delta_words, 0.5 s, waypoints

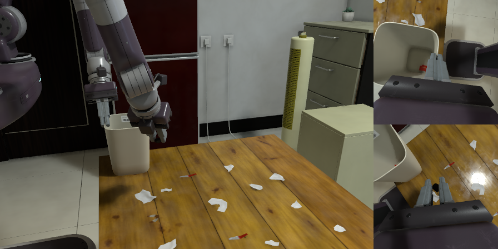R -82 344 775, 12 83 55, 98 0 -21, 19. L -258 354 905, 16 82 -55, -98 6 -19, 3. Camera 1092, -1 37 93, 100 2 0

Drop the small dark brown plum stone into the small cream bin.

R left 66 up 36 away 96 ccw 14 close 19 L down 1 tipaway 0 close 3
